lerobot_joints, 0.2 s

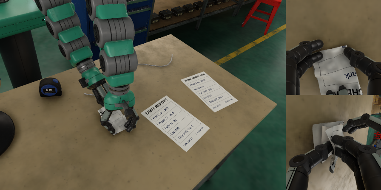R joints -24 15 -1 29 36 -12 -10, 747 -23 33, 79 -3 -62, 61 -6 79, 0, tips 0 -7 147, 12 5 147, -12 5 148. L joints 0 24 -13 7 6 22 87, 823 -46 19, 20 -7 -98, -45 -89 -3, 34, tips 0 26 145, 12 -25 146, -12 -25 147. Camera 1099 -372 602, -39 60 -70, 74 66 14
{"right_j1.pos": -23.8, "right_j2.pos": 15.3, "right_j3.pos": -0.7, "right_j4.pos": 29.2, "right_j5.pos": 35.7, "right_j6.pos": -12.2, "right_j7.pos": -9.7, "right_grip.pos": 0, "right_thumb_x.pos": 0.0, "right_thumb_y.pos": -7.3, "right_thumb_z.pos": 146.7, "right_index_x.pos": 11.5, "right_index_y.pos": 5.4, "right_index_z.pos": 147.3, "right_middle_x.pos": -11.5, "right_middle_y.pos": 4.9, "right_middle_z.pos": 148.4, "left_j1.pos": -0.4, "left_j2.pos": 24.3, "left_j3.pos": -12.7, "left_j4.pos": 6.8, "left_j5.pos": 6.5, "left_j6.pos": 22.1, "left_j7.pos": 86.8, "left_grip.pos": 27, "left_thumb_x.pos": 0.0, "left_thumb_y.pos": 25.8, "left_thumb_z.pos": 144.9, "left_index_x.pos": 11.5, "left_index_y.pos": -24.5, "left_index_z.pos": 146.5, "left_middle_x.pos": -11.5, "left_middle_y.pos": -25.4, "left_middle_z.pos": 146.5}

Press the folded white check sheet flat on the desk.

{"right_j1.pos": -23.7, "right_j2.pos": 15.3, "right_j3.pos": -0.6, "right_j4.pos": 29.3, "right_j5.pos": 35.3, "right_j6.pos": -12.3, "right_j7.pos": -9.5, "right_grip.pos": 0, "right_thumb_x.pos": 0.0, "right_thumb_y.pos": -0.6, "right_thumb_z.pos": 144.0, "right_index_x.pos": 11.5, "right_index_y.pos": 1.2, "right_index_z.pos": 145.7, "right_middle_x.pos": -11.5, "right_middle_y.pos": -2.1, "right_middle_z.pos": 145.5, "left_j1.pos": -0.2, "left_j2.pos": 24.4, "left_j3.pos": -12.7, "left_j4.pos": 6.9, "left_j5.pos": 7.1, "left_j6.pos": 21.8, "left_j7.pos": 86.0, "left_grip.pos": 31, "left_thumb_x.pos": 0.0, "left_thumb_y.pos": 24.9, "left_thumb_z.pos": 144.6, "left_index_x.pos": 11.5, "left_index_y.pos": -24.9, "left_index_z.pos": 146.6, "left_middle_x.pos": -11.5, "left_middle_y.pos": -37.3, "left_middle_z.pos": 150.2}
